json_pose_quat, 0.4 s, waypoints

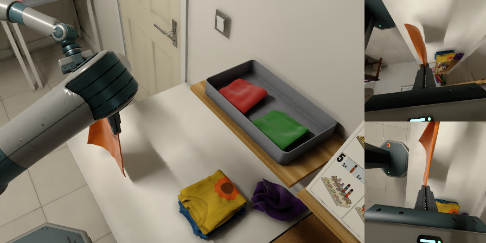R 507 -68 308, 0 0 -100, 100 1 0, 3. L 506 140 301, 0 -77 -64, 100 0 0, 3. Base. Camera 304 -800 1115, 37 58 -73, 84 -54 0
{"right": {"position": [0.507, -0.068, 0.308], "rotation": [0.001, 0.704, 0.710, -0.001], "gripper": 0.003}, "left": {"position": [0.506, 0.140, 0.301], "rotation": [0.301, 0.640, 0.641, -0.299], "gripper": 0.003}, "base": [0.000, 0.000, 0.000]}

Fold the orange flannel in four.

{"right": {"position": [0.519, -0.069, 0.275], "rotation": [0.001, 0.708, 0.707, -0.002], "gripper": 0.005}, "left": {"position": [0.517, 0.139, 0.267], "rotation": [0.299, 0.639, 0.644, -0.297], "gripper": 0.002}}
